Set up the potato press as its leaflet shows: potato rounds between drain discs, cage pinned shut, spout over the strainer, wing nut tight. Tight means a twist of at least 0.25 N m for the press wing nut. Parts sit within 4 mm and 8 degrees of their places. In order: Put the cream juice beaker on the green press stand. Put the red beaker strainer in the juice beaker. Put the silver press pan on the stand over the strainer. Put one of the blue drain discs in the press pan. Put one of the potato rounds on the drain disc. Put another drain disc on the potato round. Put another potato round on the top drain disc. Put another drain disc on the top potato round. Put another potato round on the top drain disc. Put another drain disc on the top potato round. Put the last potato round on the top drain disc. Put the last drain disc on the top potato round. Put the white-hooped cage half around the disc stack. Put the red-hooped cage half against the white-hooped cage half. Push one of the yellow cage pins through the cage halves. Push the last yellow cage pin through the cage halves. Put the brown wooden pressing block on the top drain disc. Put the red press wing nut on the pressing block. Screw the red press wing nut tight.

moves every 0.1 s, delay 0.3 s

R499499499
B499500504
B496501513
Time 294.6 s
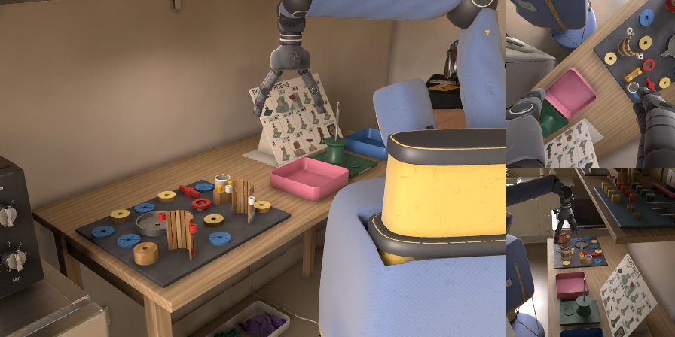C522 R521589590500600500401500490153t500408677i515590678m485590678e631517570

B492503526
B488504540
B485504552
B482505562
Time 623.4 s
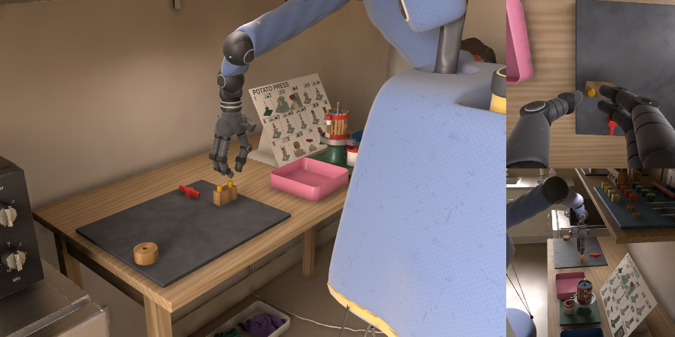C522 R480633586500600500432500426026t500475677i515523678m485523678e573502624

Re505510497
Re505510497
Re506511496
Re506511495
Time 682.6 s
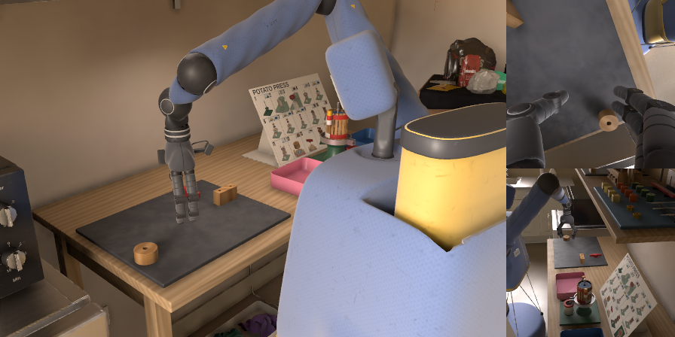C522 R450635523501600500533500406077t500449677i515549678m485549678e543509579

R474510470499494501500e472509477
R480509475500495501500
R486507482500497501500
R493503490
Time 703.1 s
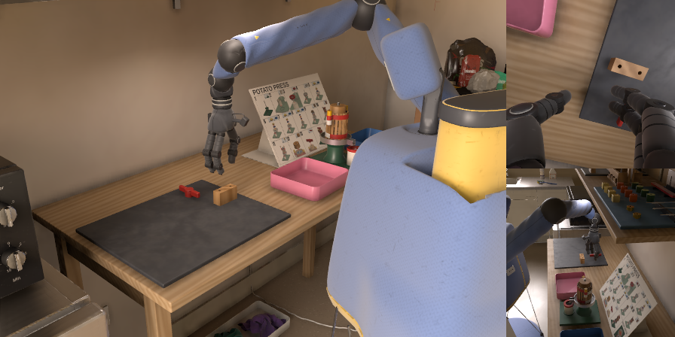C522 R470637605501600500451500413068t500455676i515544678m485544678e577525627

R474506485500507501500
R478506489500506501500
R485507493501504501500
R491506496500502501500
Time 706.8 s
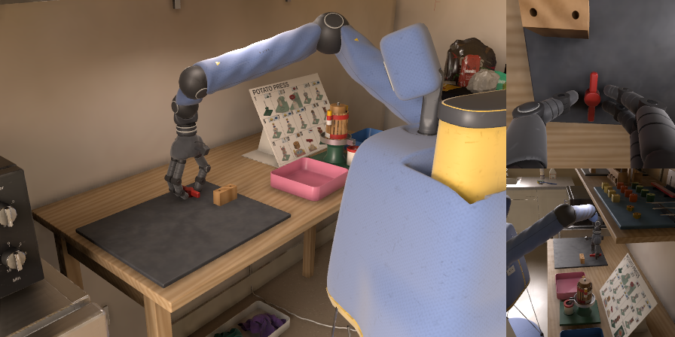C522 R447653593500600500433500426041t500468676i515531678m485531678e552540618

Rt500504500
Rt500504500i500496500m500495500
Rm500495500
Rt500503500i500496500
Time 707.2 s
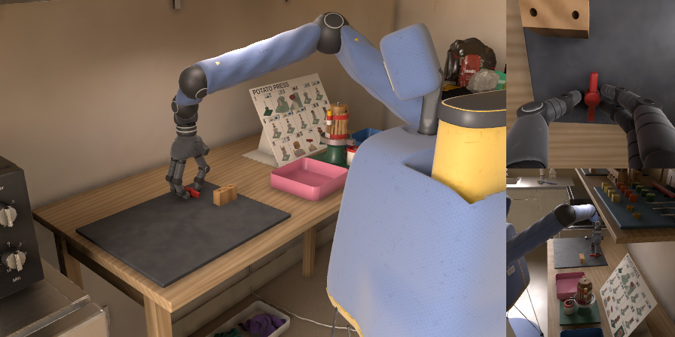C522 R447653593500600500433500426031t500473676i515526677m485525678e552540618

Rt500503501i500496501m500495500
Rt500503501m500495500
Rt500504500i500496500m500499500
Rt500499500i500494500m500501500
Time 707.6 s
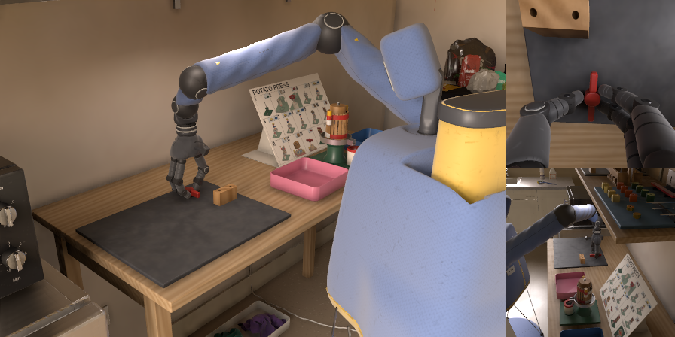C522 R447653593500600500433500426023t500476676i515522677m485520678e552540618

Rt500504499i500497499m500497499
Rt500507497i500495498m500493498
Ri500497498m500494498
Ri500496498
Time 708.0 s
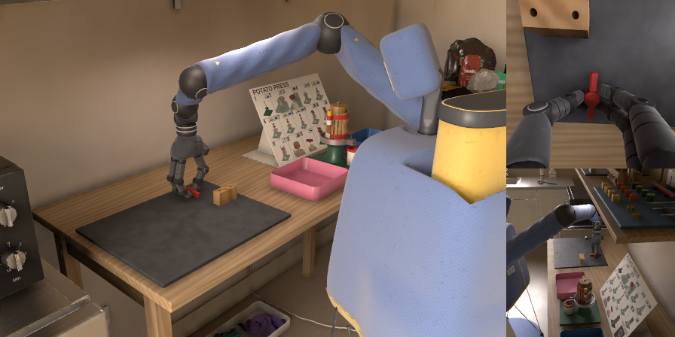C522 R447653593500600500433500426020t500477677i515519679m485519678e552540618

Rt500507498m500495498
Ri500495498
hold
hold
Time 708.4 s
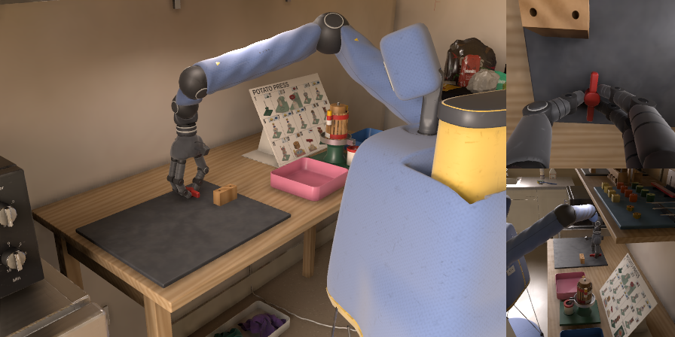C522 R447653593500600500433500426018t500479676i515520678m485518678e552540618

R501497500
R500495500
R500491501
R501489500
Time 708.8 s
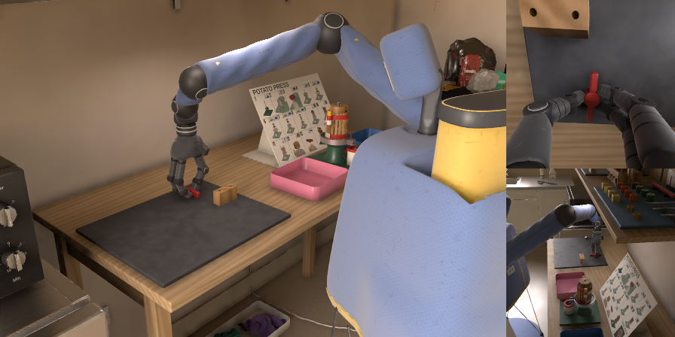C522 R447653593500600500433500426018t500479676i515519678m485518678e552540618

R501489500
R501490499
Rt500508497i500494498m500494498
R501497499t500509497m500493498
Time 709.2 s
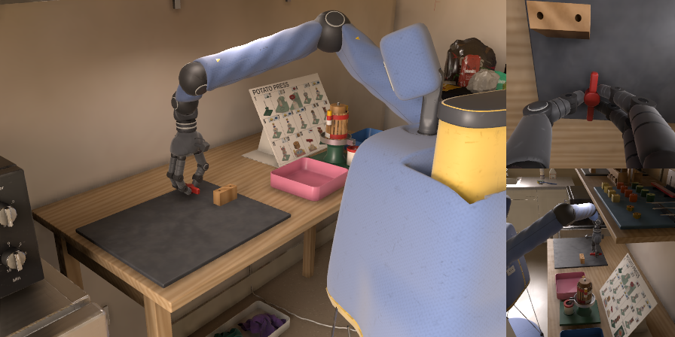C522 R447650593500600500433500426018t500479676i515519678m485518678e553538617

Ri500493498
hold
hold
R500494499500497500500
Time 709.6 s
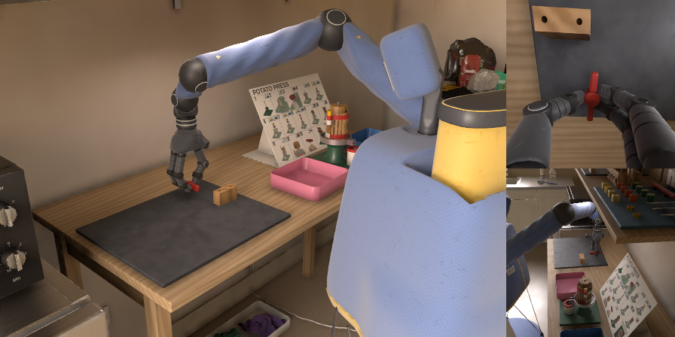C522 R447648593500600500433500426017t500479676i515519678m485518678e554537617

R501489499500494500500
R503485501501491500500
R507484504501489500500
R515485508500486500500e515485501
R523488513500483500500e522483507
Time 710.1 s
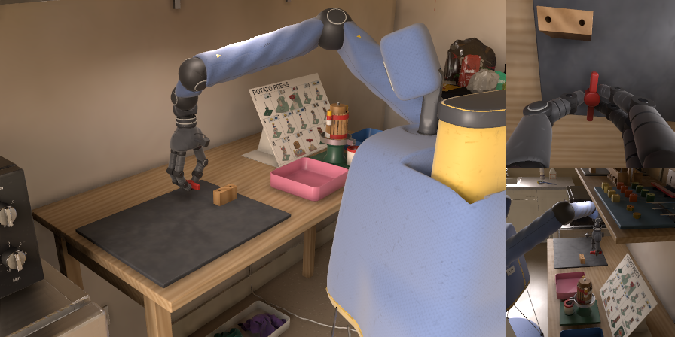C522 R447647593500600500436500423017t500479676i515519678m485518678e554536616

R528489517500482500500e527483511
R530490517500481500500e528484512
R531489517500480500500e530484511
R531489517500480499500e529485509
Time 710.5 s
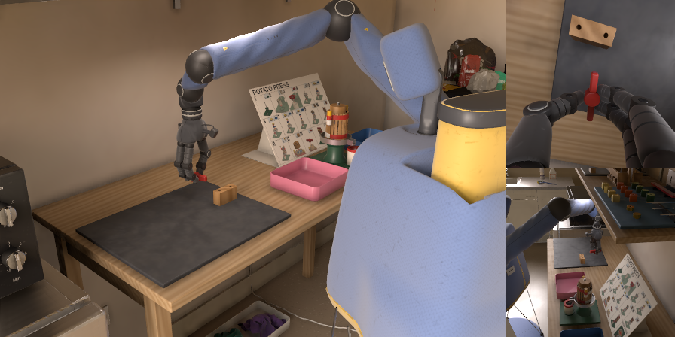C522 R452641597500600501452501412017t500479676i515519678m485518678e561529616

R530489517500481499500e528485507
R529489515499481499500e528485505
R528489512500480499500
R527490509500480500500
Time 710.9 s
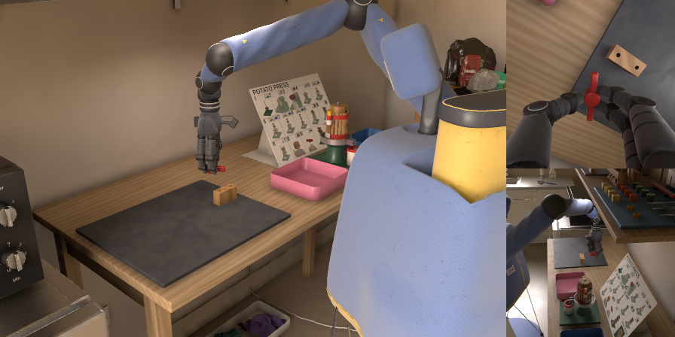C522 R465638604500600501479501402017t500479676i515519678m485518678e573522620

R526490506500480500500
R525491505500481499500
R526491504500481499500
R527491504500481499500
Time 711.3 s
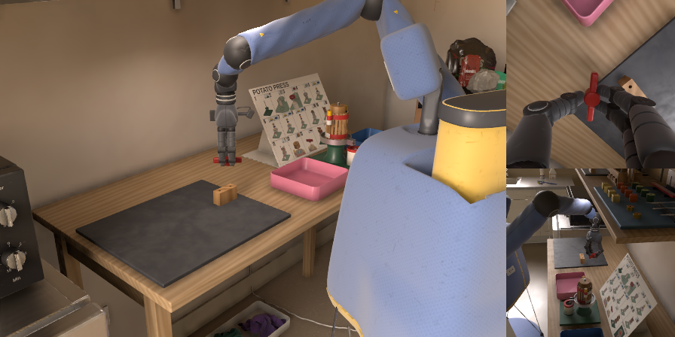C522 R476634610500600501507501400017t500479676i515519678m485518678e585516622

R527489505500480500500e526486497
R526489504500480500500e525486495
R526488505500481500500e525487496
R527490505500481499500e525489497
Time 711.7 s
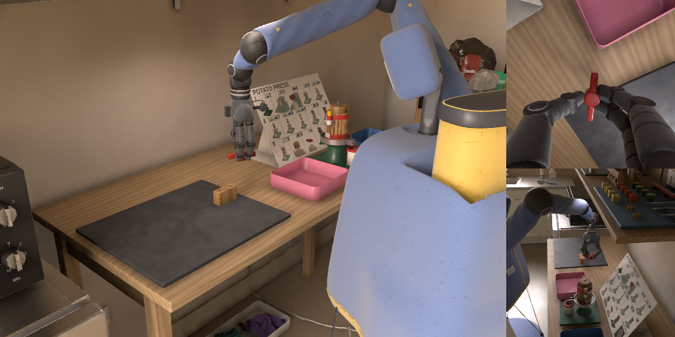C522 R488630613500600500535500406017t500479676i515519678m485518678e596510622

R527490505500481499500e525489496
R526491504500480499500e525490495
R526489505500480500500e526490494
R526488506500481500500e526490494
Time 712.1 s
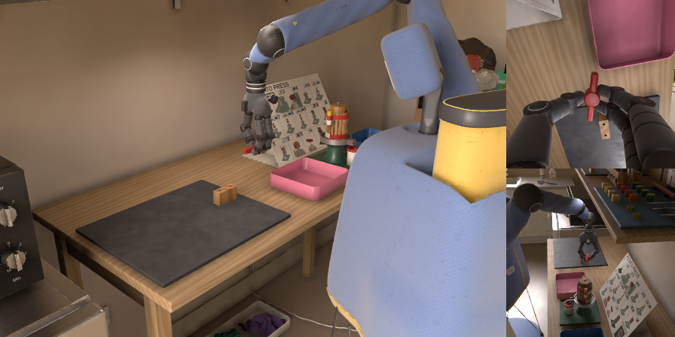C522 R499626615500600501560501420017t500479676i515519678m485518678e608504621

R527486507500481499500e527489492
R527486507500480499500e527490491
R526485508500480499500e527494496
R525484509500481500500e527500506
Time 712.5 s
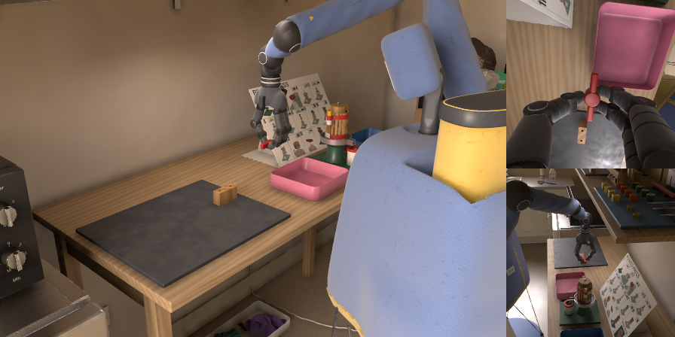C522 R510622618499600501580501440017t500479676i515519678m485518678e620499618

R526485507500481499500e528500505
R528485506500480499500e529501505
R527484506500480499500e528503506
R526484508500481499500e527505510
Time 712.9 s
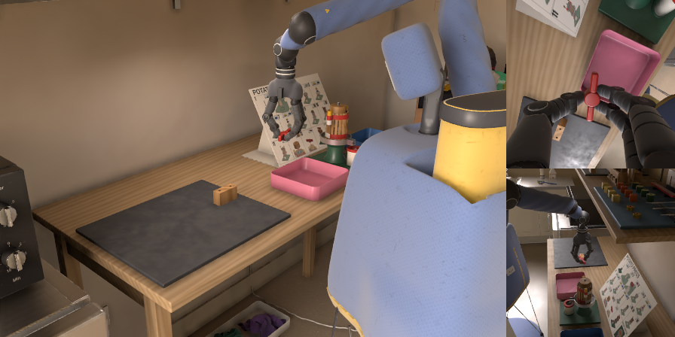C522 R521616622500600500594501465017t500479676i515519678m485517678e632497617

R526484509500481499500e527506509
R527485509500481499500e528503503
R525486509501480499500e525505505
R524487511501480499500e523505505
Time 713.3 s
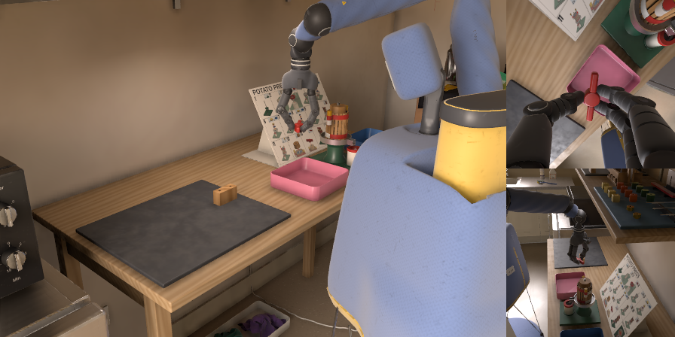C522 R533611626500600500600500493017t500479676i515519678m485517678e645498620

R522490514500480499500e521506506
R521491516500481499500e518508509
R519491517500481499500e517507507
R518492517500481499500e516502499
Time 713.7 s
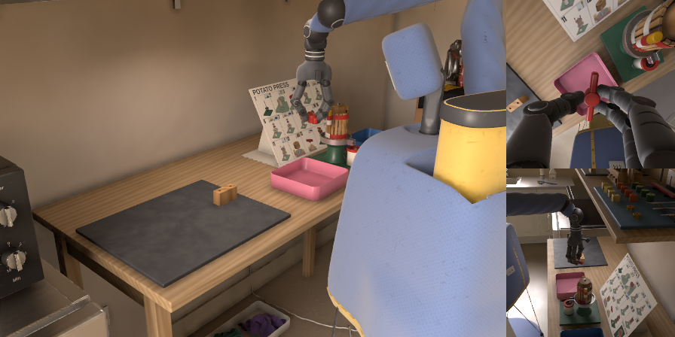C522 R544605630499600501598501522017t500479676i515519678m485517678e656500622

R519492516501480499500
R519492515501480499500
R520492516501480500500
R520492516500481500500
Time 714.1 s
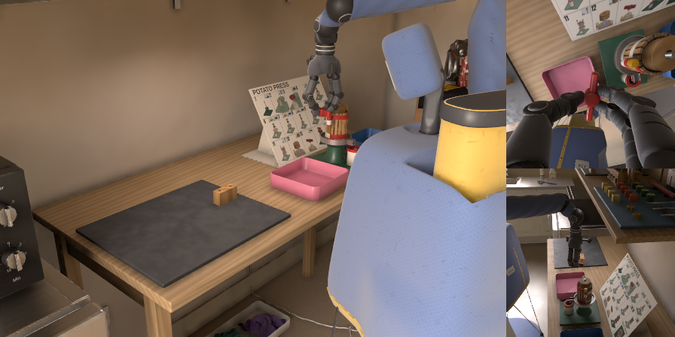C522 R552602638500600500588501548017t500479676i515519678m485517678e664502624

R520492516500481499500e516505503
R520493518501480499500e514508507
R519495523501480499500e512506504
R519496527500482499500e509502498
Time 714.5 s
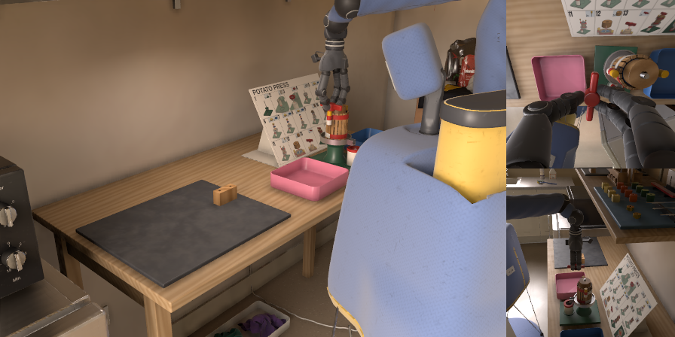C522 R561599645499600500570501571017t500479676i515519678m485517678e671502621

R518496525500485499500e508500497
R516498521501487500500e507500498
R512498515501490500500
R509498509501493499500
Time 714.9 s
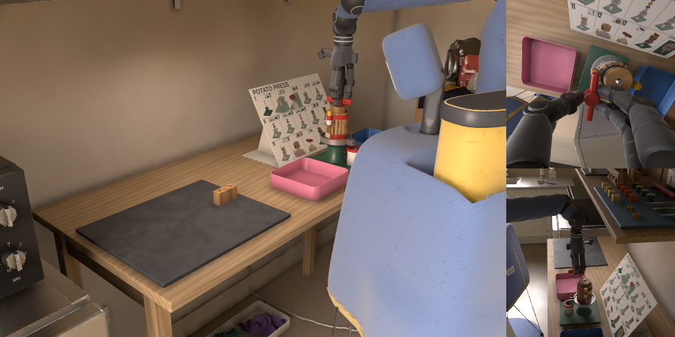C522 R569597655500600500548500588017t500479676i515519678m485517678e676504622

R504498504501496499500
hold
hold
hold
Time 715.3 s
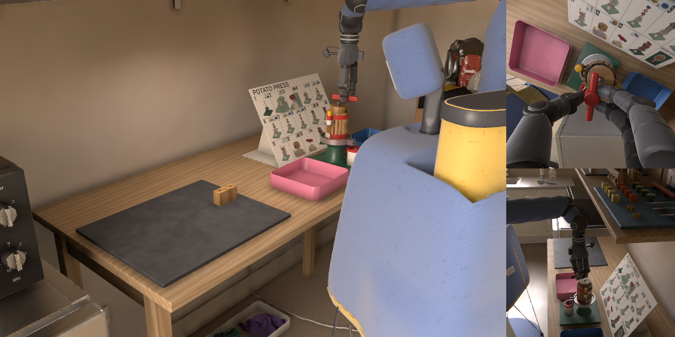C522 R575597663500600500534500594017t500479676i515519678m485517678e679504621

hold
hold
hold
R499498498
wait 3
R497498500
